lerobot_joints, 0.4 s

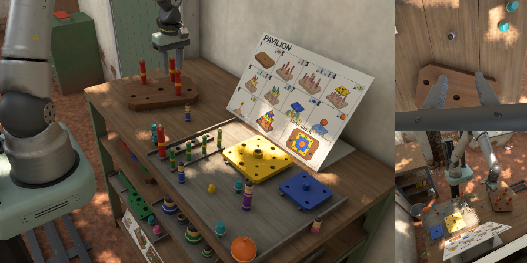R joints -49 27 -40 105 21 55 90, 504 149 1050, 0 0 -100, -100 -1 0, 42. Torso joints 572. Base. Camera -2 -743 1533, 46 67 -59, 83 -56 0
{"j1.pos": -49.2, "j2.pos": 26.7, "j3.pos": -40.0, "j4.pos": 105.3, "j5.pos": 20.8, "j6.pos": 55.1, "j7.pos": 89.6, "grip.pos": 38, "t1.pos": 572.3, "forward.pos": 0.0, "left.pos": 0.0, "turn_left.pos": 0.0}

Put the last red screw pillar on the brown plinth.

{"j1.pos": -46.1, "j2.pos": 22.0, "j3.pos": -37.1, "j4.pos": 110.8, "j5.pos": 16.7, "j6.pos": 52.4, "j7.pos": 72.7, "grip.pos": 38, "t1.pos": 572.3, "forward.pos": 0.0, "left.pos": -0.2, "turn_left.pos": 0.0}
